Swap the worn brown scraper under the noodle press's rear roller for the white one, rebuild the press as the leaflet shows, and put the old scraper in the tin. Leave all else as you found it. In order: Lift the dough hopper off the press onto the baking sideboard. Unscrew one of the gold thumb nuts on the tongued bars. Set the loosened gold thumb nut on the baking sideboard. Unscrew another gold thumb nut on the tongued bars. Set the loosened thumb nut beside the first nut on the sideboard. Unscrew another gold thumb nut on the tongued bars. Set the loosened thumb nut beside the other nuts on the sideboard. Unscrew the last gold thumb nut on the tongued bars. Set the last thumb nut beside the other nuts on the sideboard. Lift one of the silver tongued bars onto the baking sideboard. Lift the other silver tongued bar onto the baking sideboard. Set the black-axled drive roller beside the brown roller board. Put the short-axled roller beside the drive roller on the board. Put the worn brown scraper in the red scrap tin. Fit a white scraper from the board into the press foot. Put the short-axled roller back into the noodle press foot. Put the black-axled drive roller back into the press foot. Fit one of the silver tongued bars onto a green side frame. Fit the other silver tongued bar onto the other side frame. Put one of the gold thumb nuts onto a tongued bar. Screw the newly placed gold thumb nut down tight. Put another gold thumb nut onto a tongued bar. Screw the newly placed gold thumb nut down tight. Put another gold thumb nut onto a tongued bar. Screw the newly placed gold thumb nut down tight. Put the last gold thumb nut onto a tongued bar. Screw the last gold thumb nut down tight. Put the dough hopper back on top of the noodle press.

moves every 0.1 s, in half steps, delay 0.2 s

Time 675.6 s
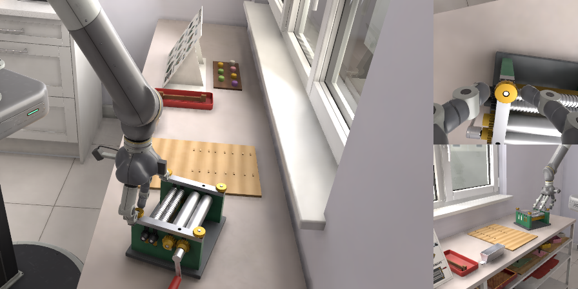C533 R471676444499600499502501600037t500469676i530622659m500529678r470624657e412528450

R500500500500398500500
R498500501500404500500
R500500500500442500500
R500500500500482500500
hold
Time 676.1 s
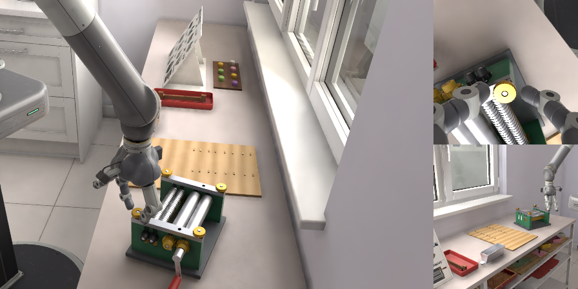C533 R471676444500600499419500559037t500469676i530622659m500529678r470624657e409529442

R500500500
Rt500504500i500502498m500497500
Rm500496500
Rt500504500
Rt500504500m500496500
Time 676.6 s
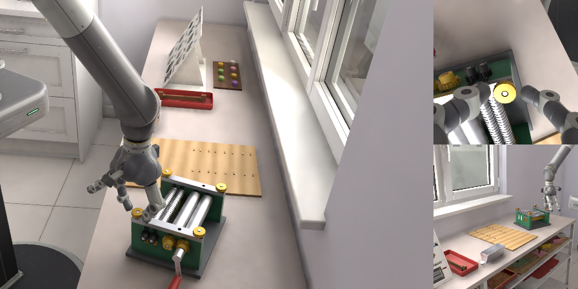C533 R471676444500600499419500558032t500471676i530622660m500527678r470624657e409530442

Rt500504500m500496500
Rt500499500m500496500
Rt500501500m500498500
Rt500505498i500501499m500493497r500497503
Rt500510497i500497502m500487495r500493506
Rt500511497i500493505m500485495
Rt500511497i500492506r500492506
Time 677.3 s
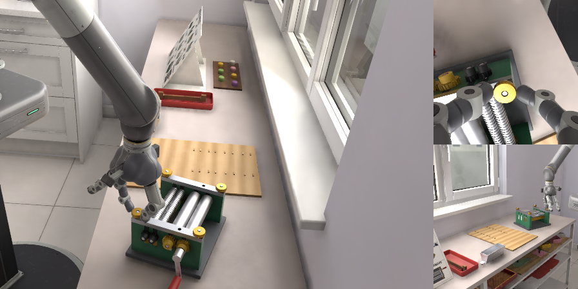C533 R471676444500600499419500559025t500474675i530619662m500522677r470622659e409530442

R500500500500506500500i500495503r500492506
R501500502500544500500i500499501r500492506
R501500502500584500500i500501500r500492505
R500500500500602500500r500492505
R500498500500604500500r500492505
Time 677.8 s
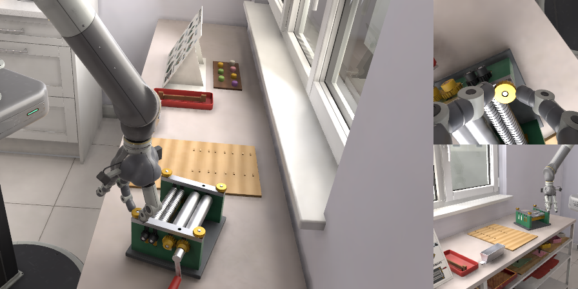C533 R471676444499600499443500582024t500475675i530607671m500522677r470610668e411529445

R500498500500604500500i500498501m500485495r500492505
R502500499500602500500i500496502r500493504
R502500499498602501500
R502500499498604501500i500496502
R501500498500604500500i500495502r500498500
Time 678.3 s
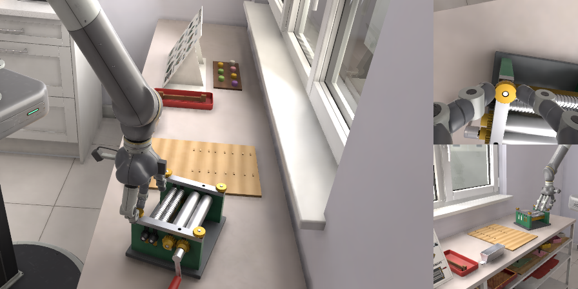C533 R471676445499600500547501588024t500475675i530604672m500522678r470599675e414527454

R501500498500602500500
R501500498500602500500i500495502r500498501
R499500498500604500500i500494502r500497501
R499498498498604501500
R499498498498598501500
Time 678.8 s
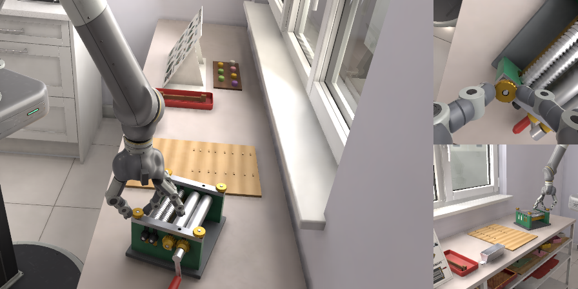C533 R471676445499600501599500517023t500476675i530597675m500522678r470596676e417527462

R499500498499574498500
R498502499499552498500
R498500499500564500500
R499502498500586500500
R499502498500596500500
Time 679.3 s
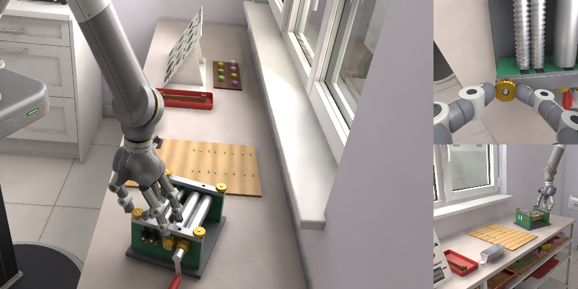C533 R472676445500600501584500445023t500476675i530594676m500522678r470594676e419527469

R498500499500598500500
R498502499500598500500e513508542
R498502499498598501500
R498500499498598501500
R498500499500598500500
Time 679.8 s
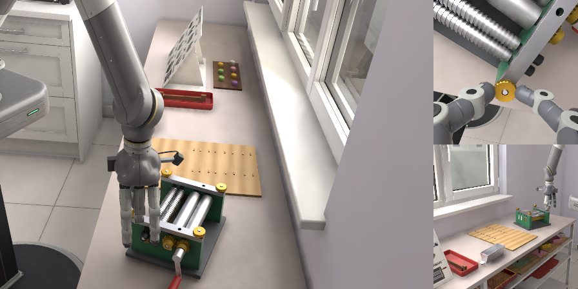C533 R472676445501600500504500400023t500475675i530594676m500521677r470594676e422528479

R498502499500598500500
R498500501500598500500
R498500501498598501500
R498502499498598501500
R498500501500598500500
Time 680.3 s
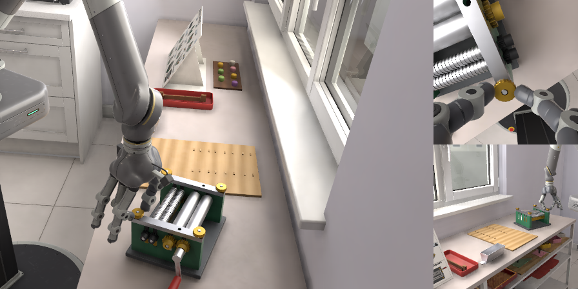C533 R472676444501600500421500439023t500475676i530594676m500521677r470594676e426531490

R498500501500598500500
R499500498500598500500
R500500500498592501500
R500500500499556502500
hold
